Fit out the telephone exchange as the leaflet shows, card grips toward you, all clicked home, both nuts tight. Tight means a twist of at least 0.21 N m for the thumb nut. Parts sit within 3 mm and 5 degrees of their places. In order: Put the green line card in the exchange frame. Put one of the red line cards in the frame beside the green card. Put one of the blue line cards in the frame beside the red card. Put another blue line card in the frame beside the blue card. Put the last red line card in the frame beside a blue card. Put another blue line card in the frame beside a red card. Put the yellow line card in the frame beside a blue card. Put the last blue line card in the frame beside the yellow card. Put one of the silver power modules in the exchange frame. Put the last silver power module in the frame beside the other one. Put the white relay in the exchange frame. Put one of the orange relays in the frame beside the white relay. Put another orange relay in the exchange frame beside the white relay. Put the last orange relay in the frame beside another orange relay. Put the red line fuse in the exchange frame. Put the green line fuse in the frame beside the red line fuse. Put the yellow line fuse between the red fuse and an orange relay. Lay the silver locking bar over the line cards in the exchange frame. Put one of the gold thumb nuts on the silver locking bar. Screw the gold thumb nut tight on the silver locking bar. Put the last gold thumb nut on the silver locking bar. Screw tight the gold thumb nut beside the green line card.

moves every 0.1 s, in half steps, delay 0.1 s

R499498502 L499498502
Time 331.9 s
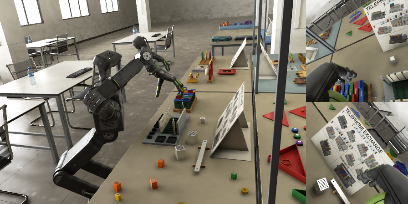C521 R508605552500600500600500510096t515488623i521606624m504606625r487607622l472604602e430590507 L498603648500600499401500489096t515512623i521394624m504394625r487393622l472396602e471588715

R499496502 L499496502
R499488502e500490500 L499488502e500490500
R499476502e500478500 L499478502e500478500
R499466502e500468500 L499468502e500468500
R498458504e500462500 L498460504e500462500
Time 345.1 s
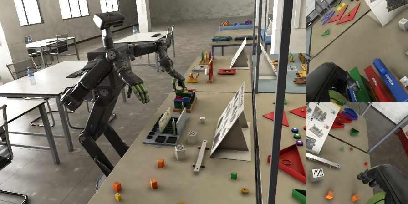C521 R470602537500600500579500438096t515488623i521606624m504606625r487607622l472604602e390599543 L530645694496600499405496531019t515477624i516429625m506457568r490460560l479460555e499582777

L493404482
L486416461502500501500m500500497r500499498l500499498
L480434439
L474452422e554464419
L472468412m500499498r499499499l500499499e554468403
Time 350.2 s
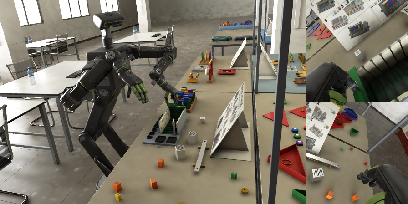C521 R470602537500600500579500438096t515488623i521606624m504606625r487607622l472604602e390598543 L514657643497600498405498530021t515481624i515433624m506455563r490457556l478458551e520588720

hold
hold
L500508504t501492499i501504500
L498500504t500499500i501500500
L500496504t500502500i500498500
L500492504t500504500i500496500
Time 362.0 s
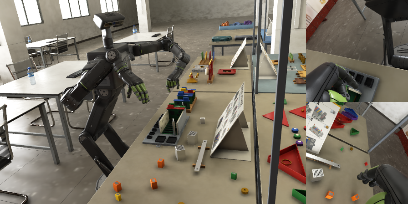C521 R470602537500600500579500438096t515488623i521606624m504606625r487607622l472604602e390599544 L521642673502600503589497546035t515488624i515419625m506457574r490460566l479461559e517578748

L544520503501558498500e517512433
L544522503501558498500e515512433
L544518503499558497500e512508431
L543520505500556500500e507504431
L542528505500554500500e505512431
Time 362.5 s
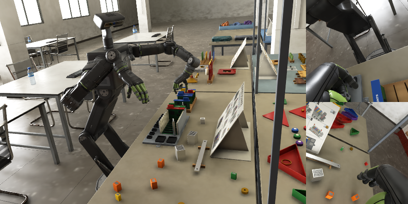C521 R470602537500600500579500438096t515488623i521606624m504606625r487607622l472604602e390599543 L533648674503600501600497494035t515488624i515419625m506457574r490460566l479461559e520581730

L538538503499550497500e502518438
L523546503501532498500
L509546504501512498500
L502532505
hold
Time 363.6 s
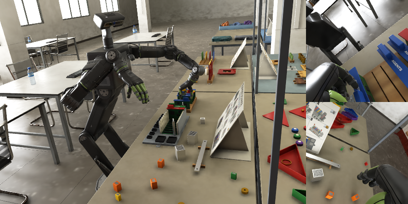C521 R470602537500600500579500438096t515488623i521606624m504606625r487607622l472604602e390599544 L539659674504600500595496470035t515488624i515419625m506457574r490460566l479461559e520587720

hold
Lt501489500i500511500
Lt501488500i500512500
Lt500489500i500510500
Lt500498499i500503499
Lt500494498i501507498m500500498r500500498l500500498
Lt501489497i502511497m500500497r500500497
L497484501t501489498m500500497l501500497
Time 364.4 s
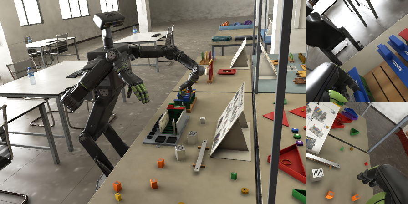C521 R470602537500600500579500438096t515488623i521606624m504606625r487607622l472604602e390599544 L539659674504600500595496470020t515478624i516430625m506457572r490460564l479461558e520587720

L497456501t501488498i501512498m500500497r500500497
L498426504m500500497r500500497l501500498
Re498498499 L499406502m500500497r500500497l500500498e501448509
L494404498500492500500m500500497r500500497l500500498e499446508
L490414487500476500500e499462508
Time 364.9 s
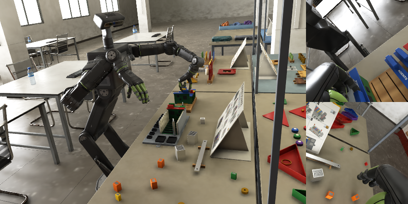C521 R470602537500600500579500438096t515488623i521606624m504606625r487607622l472604602e390599544 L538638673505600500597495474020t516478624i515430625m506457567r491460559l479461554e521576724

L487436479500462500500m500500497r500499497l500499498e500476506
L485460474500450500500e497482512
L482478471499444502500e497490518
L482482471497444501500m500499498r499499499l500499499
L483482469498444499500
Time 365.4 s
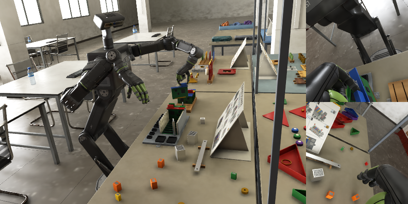C521 R470602537500600500579500438096t515488623i521606624m504606625r487607622l472604602e390598543 L534629665504600502597495523020t516478624i515430625m506456563r490459557l479459552e520571728

L483484469500442500500
L483480469500442500500r500499499l500499499e497486523
L483480469500444500500e494482524
L482482471498444499500e494480524
L482484471498444499500e492478523
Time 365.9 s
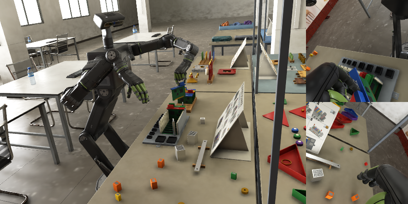C521 R470602537500600500579500438096t515488623i521606624m504606625r487607622l472604602e390599544 L530625655503600505572495570020t516478624i515430625m506456563r490458556l478458551e519567735

L482480471498442499500e492472518
L482482471500442500500e490466513
L483480469500444500500
L485482470500444500500
L482480471498444499500
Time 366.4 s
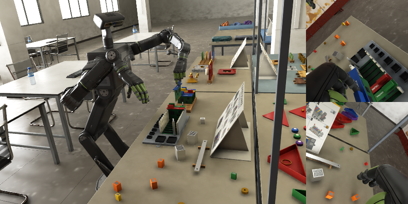C521 R470602537500600500579500438096t515488623i521606624m504606625r487607622l472604602e390599544 L526621647500600506531494595020t516478624i515430625m506456563r490458556l478458551e516558738

L482480471498442499500e479434483
L482480471500442500500e473422467
L482480471500444500500e463414454
L482482471500444500500e458416445
L482482471500442500500e459432443
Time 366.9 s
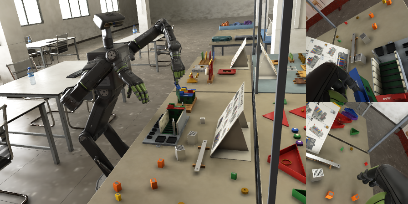C521 R470602537500600500579500438096t515488623i521606624m504606625r487607622l472604602e390599543 L521616637497600506473494596020t516478624i515430625m506456563r490458556l478458551e507537728

L481484473500442500500e464450446
L482488475499442502500e474468448
L482492475499442502500e487486453
L480496476500442500500e498504454
L477506484500442500500e508518456
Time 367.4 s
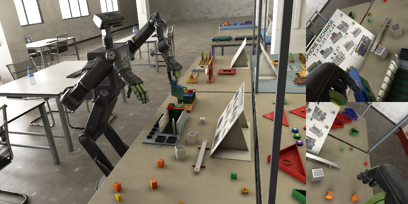C521 R470602537500600500579500438096t515488623i521606624m504606625r487607622l472604602e390598543 L517614630494600504431493572020t516478624i515430625m506456563r490458556l478458551e502530715

L473520491498442499500e517530455
L472538499498444499500e524544454
L471558507500450500500e525554452
L478564510500464500500
L489556506500482500500
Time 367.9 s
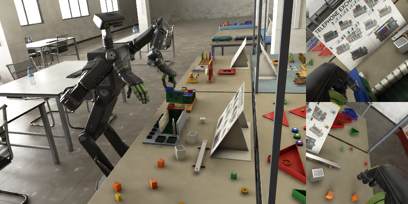C521 R470602537500600500579500438096t515488623i521606624m504606625r487607622l472604602e390598543 L510628630494600501405494532020t516478624i515430625m506456563r490458556l478458551e507540704

L495540502e518540484
L497526503e519540495
L500512504e512524498
hold
hold
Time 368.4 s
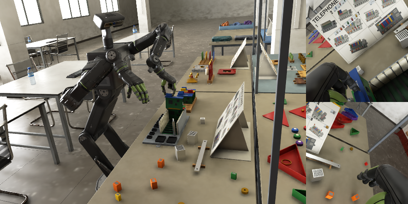C521 R470602537500600500579500438096t515488623i521606624m504606625r487607622l472604602e390598543 L510633630494600501405494531020t516478624i515430625m506456563r490458556l478458551e511547702

L497498501
hold
hold
L499500502499498502500
L499504502
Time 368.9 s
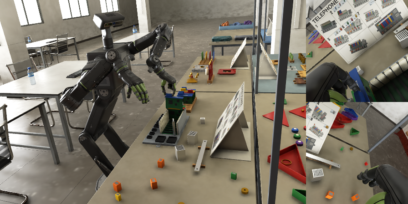C521 R470602537500600500579500438096t515488623i521606624m504606625r487607622l472604602e390598543 L510634629493600501405493530020t516478624i515430625m506456563r490458556l478458551e511548702

L499510502
L497516503
L497514503e508520497
L499510502e509520499
Lt500489498m500499500r500499500
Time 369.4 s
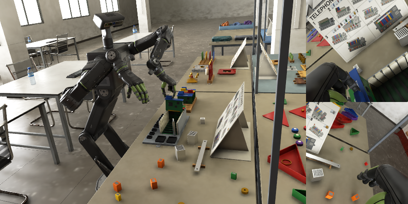C521 R470602537500600500579500438096t515488623i521606624m504606625r487607622l472604602e390598543 L510637629493600501405493530020t516478624i515430625m506456563r490458556l478458551e512552701

hold
hold
L499498502
L502500501
L502506501
L498510504
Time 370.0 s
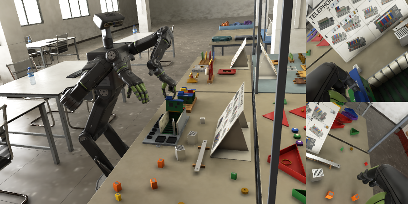C521 R470602537500600500579500438096t515488623i521606624m504606625r487607622l472604602e390598543 L511638629493600500405493530021t515478624i515430625m506455563r490457556l478458551e512552701

hold
L498500504
hold
hold
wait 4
L498508504499500497500
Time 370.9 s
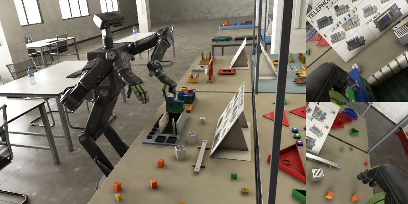C521 R470602537500600500579500438096t515488623i521606624m504606625r487607622l472604602e390598543 L511639629493600500405493530021t515478624i515430625m506455563r490457556l478458551e513553701

L496522505498500495500e508530492
L493536506497500492500e514550493
L493546506497498492500e516562494
L497548503e513564495
L499546502e513564501
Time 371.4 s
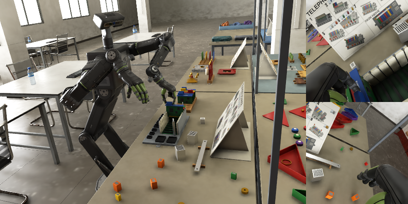C521 R470602537500600500579500438096t515488623i521606624m504606625r487607622l472604602e390598543 L510650629497600499405498530021t515479624i515431625m506455563r490457556l478458551e516566700

L501540503500500500500e508560501
L503536503e503546497
L503534503
L503526503
L502518505t502486498i501508498
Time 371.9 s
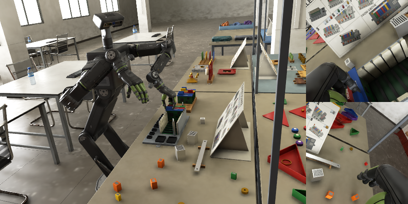C521 R470602537500600500579500438096t515488623i521606624m504606625r487607622l472604602e390598543 L510657629498600498404499530022t515481624i515433624m506455563r490457556l478458551e517575700

L500514504
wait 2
L500508504t501492499i501504499
L500502506503500503500t500499500i500500501
L500498504t500502500i500498500
L500494504t500504500i500496500
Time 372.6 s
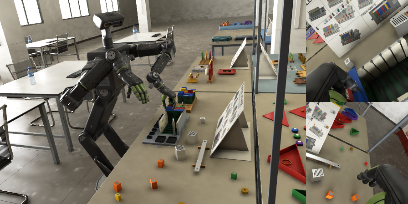C521 R470602537500600500579500438096t515488623i521606624m504606625r487607622l472604602e390598543 L510657629497600499405497530025t515484624i515432624m506455563r490457556l478458551e517575700

L498484506t500508500i500488501m500501503r500501502l500501501
L497470507i500488501m500501506r500500504l501503503
L502458520t500502500m500500506r500501503l500501504
L511454540m500500506r500502506l500501503e506462542
L522472570t500498500m500501505l500499504e510468569
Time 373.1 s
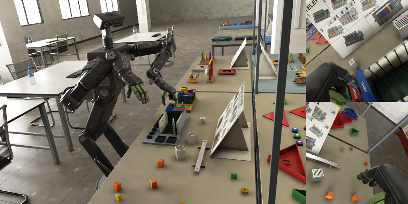C521 R470602537500600500579500438096t515488623i521606624m504606625r487607622l472604602e390598543 L512648635497600499405497530036t515489624i515419625m506456571r490459562l478460555e518569706

L529494595m500501504r499499503l501501504e512484594
L533502607r500500502l501501504e508494605
L533504607r500500502e500492608
L531506606e491496609
L528504603502502501500r500501501e482498614
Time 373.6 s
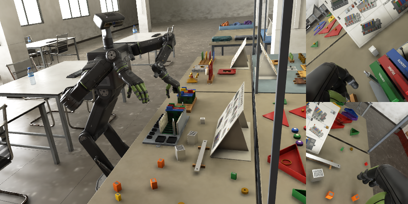C521 R470602537500600500579500438096t515488623i521606624m504606625r487607622l472604602e390599544 L521649664497600499405497530035t515488624i515419625m506456574r490459566l479461560e519566735

L528504603e472498612
L530506604e461514623
L532504605e447540630
L531506606e435542622
L530514599e431538606
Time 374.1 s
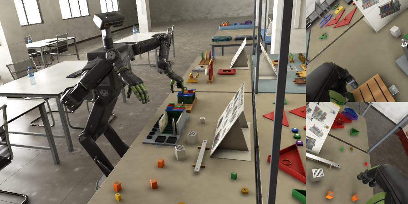C521 R470602537500600500579500438096t515488623i521606624m504606625r487607622l472604602e390599543 L528651689496600500405497530035t515488624i515419625m506456574r490460566l479461560e506572769

L524524586e437534582
L514536554e464526544
L506542522500500500500e492522508
L500528504
hold
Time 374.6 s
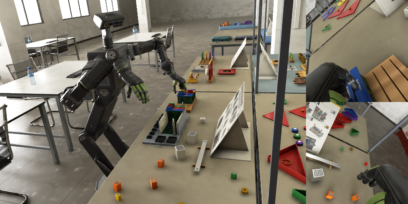C521 R470602537500600500579500438096t515488623i521606624m504606625r487607622l472604602e390599543 L532660702496600500405496531035t515488624i515419625m506456574r490460566l479461560e498579779

L498498499
hold
Lt500494500i500506500
Lt500488500i500512500
Lt500488500i500511500
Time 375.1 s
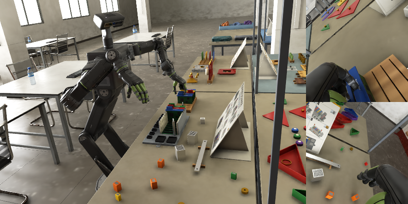C521 R470602537500600500579500438096t515488623i521606624m504606625r487607622l472604602e390599543 L532659701496600500405496531026t515482625i515425625m506456574r490460566l479461560e498579779

Lt500498500i500502500
Lt501496499i501505499m500500499r500499498l500499498
Lt501491498i501511498m500500497r500500497l500500497
L498494504t501490498i501511498r500500497l501500497
L499468502t500488497i501513497m500500497r500500497l501500497
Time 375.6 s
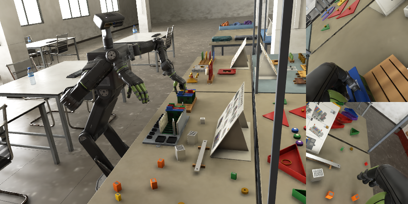C521 R470602537500600500579500438096t515488623i521606624m504606625r487607622l472604602e390599543 L532659701496600500405496531020t515478624i515429625m506456571r490460563l479461557e498579779

L500438500t500487497m500500497r500500497
L498412499m500500497r500500497l500500498
L497402497t501488498m500500497r500500497l500500498
L492406477e505460489
L485420454501500503500m500500497r500499498l500499498e528452464
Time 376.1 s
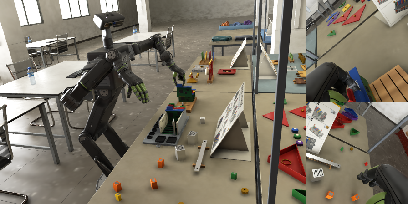C521 R470602538500600500579500438096t515488623i521606624m504606625r487607622l472604602e390599543 L531635698496600499405496531019t515477624i515429625m506456567r490460559l479461553e495572781

L476444429
L472466412m500500497r500499498
L470476407
L470476407m500499498r499499499l500499499e553464396
L468476406499500502500e544464395
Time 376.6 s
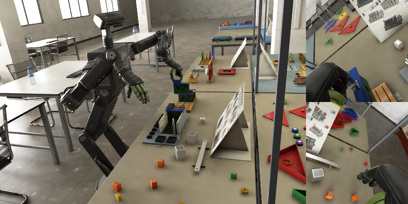C521 R470602537500600500579500438096t515488623i521606624m504606625r487607622l472604602e390599543 L524628676495600500405495530020t515477624i515429625m506456563r490459557l479459552e510561759

L470478407e535472396
L469484409r500498499e527480394
L469488409e520486391
L468492406e514490391
L471494405e505494391
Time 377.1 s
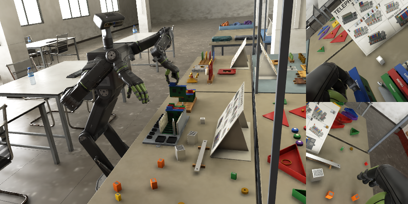C521 R470602537500600500579500438096t515488623i521606624m504606625r487607622l472604602e390599544 L516624647494600500405494530020t515477624i515429625m506455562r490457556l478459551e517556729

L469496404497500501500e497498394
L470498407e493506399
L470508416e490510407
L475522431e487516418
L485534459500500500500
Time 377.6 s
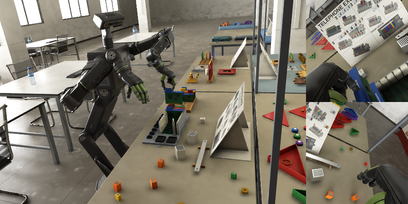C521 R470602537500600500579500438096t515488623i521606624m504606625r487607622l472604602e390598543 L509626625493600500405494530020t515477624i515429625m506455562r490457556l478459551e515557703

L494538489
L499528502
L500516504
hold
hold
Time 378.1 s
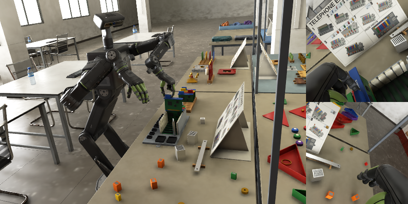C521 R470602537500600500579500438096t515488623i521606624m504606625r487607622l472604602e390598543 L508633623493600500405493530020t515477624i515429625m506455562r490457556l478459551e515562700

hold
hold
L498498504500500504500
L497500503500500506500
L497510503
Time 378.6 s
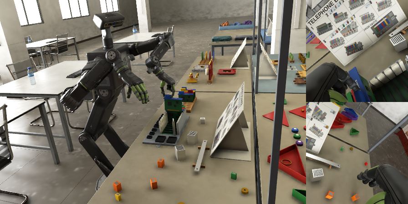C521 R470602537500600500579500438096t515488623i521606624m504606625r487607622l472604602e390598543 L508633623491600500405491530020t515477624i515429625m506455562r490457556l478459551e515562700

L498518504
L499518502
L499514502
hold
L498500504500500500500
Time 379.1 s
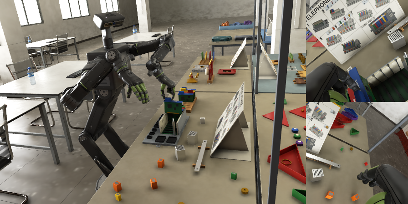C521 R470602537500600500579500438096t515488623i521606624m504606625r487607622l472604602e390598543 L508638623490600500405491530020t515477624i515429625m506455562r490457556l478459551e516565700

hold
hold
L502498501
L506500500
L504506502
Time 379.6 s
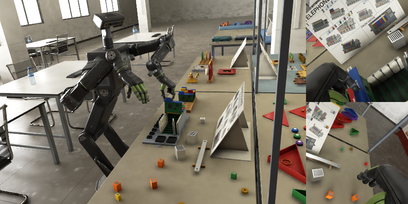C521 R470602537500600500579500438096t515488623i521606624m504606625r487607622l472604602e390598543 L509638623490599500405490530020t515477624i515429625m506455562r490457556l478459551e516565700

L498510504499500497500
L497506503
L497500503
hold
hold
L497508503499500497500
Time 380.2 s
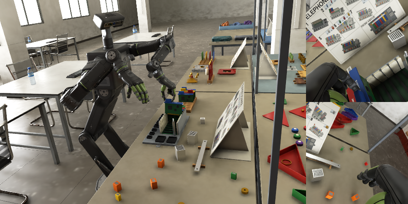C521 R470602537500600500579500438096t515488623i521606624m504606625r487607622l472604602e390598543 L509640623491600500405491530020t515477624i515429625m506455562r490457556l478459551e516566699

L494520504499500493500e498508488
L491534505497500492500e496512483
L493544506497500492500
L496548505
L497546503
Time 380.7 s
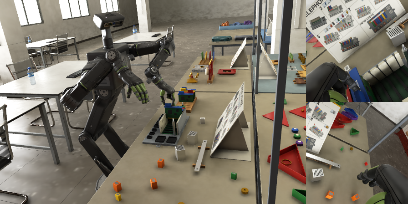C521 R470602537500600500579500438096t515488623i521606624m504606625r487607622l472604602e390598543 L507650623496600499405497531020t515478624i515430625m506455562r490457556l478459551e515571696

L501540503
L503536503
L503534503
L503528503
Li501509499
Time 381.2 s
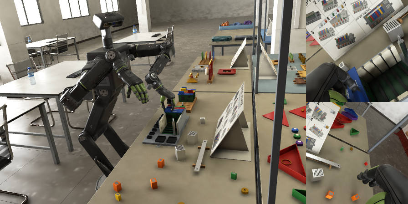C521 R470602537500600500579500438096t515488623i521606624m504606625r487607622l472604602e390598543 L507657623497600498405498531021t515480625i515433624m506455562r490457556l478459551e515576695

L500514504501500503500i501509499
hold
hold
L500508504t501488498i501507499e498498495
L500502504t500496500i500502500
L500498504t500501500i500499500
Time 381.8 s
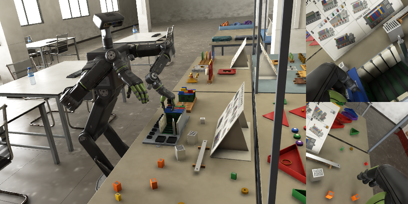C521 R470602537500600500579500438096t515488623i521606624m504606625r487607622l472604602e390598543 L507657623496600498405497531022t514481625i515433625m506455562r490457556l478459551e515575695

L500494504t500503500i500497500
L500484506t500504500i500495500
L498472506t500508499i500489500m500501505r500502504l500500503
L497458516500510500500t500505500i500490501m500501506r500501503l500501503
L500454530500522500500t500502500m500500506r500502506l501502506
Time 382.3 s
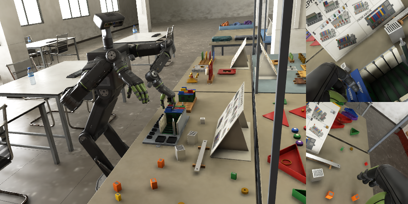C521 R470602537500600500579500438096t515488623i521606624m504606625r487607622l472604602e390598543 L508651624496600498406497533035t514489624i515422625m506456567r490458559l478459553e516572698

L503468549500538500500m500500506r500501504e514464569
L504488562500552500500i500499500m500500505r500500504l500500503e515472589
L503498569500558500500m500500504r500500502l500500502
L503500571502558501500r500500502
L503500571500558500500
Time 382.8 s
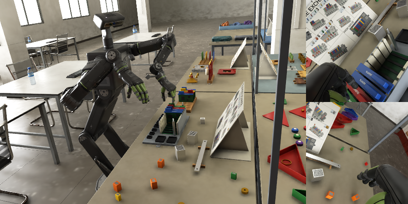C521 R470602537500600500579500438096t515488623i521606624m504606625r487607622l472604602e390598543 L509648640496600501431496572036t514489625i515419625m506456574r490459564l478461559e519565722

L501500570499556502500r500500502l500500501e489478593
L503498569500556500500r500501501e482468584
L504498567502556501500r500501501e480474574
L505498561502552501500e478468552
L504498552500548500500e477444518
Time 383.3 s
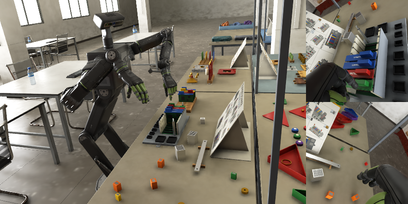C521 R470602537500600500579500438096t515488623i521606624m504606625r487607622l472604602e390599544 L509648658497600504476496597036t514489625i515419625m506456574r490460566l478461560e515558744

L507498546500542500500e477432492
L509498534500532500500e484456496
L511498526498524499500
L506500526500524500500
L505500530500526500500
